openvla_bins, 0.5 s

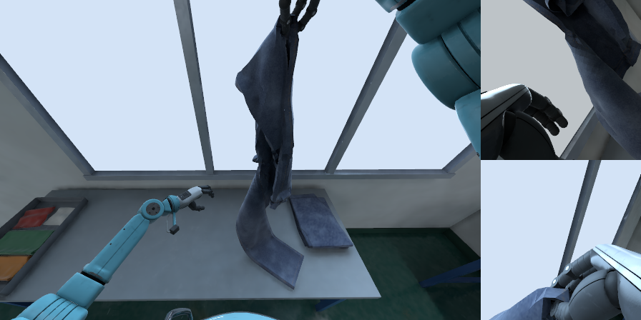R 106 -295 353, -10 32 94, 87 -43 24, 1, tips 13 41 122, 24 55 125, 5 58 126. L -144 177 684, 40 45 80, -55 81 -18, 46, tips 15 -16 124, 21 -77 125, 4 -78 125. Base. Head 0 40. Camera 1014, 0 -77 -64

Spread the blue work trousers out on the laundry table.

127 121 116 131 132 117 0 128 128 128 128 128 128 128 128 128 123 121 110 130 136 132 122 128 128 128 128 128 128 128 128 128 128 128 128 128 128
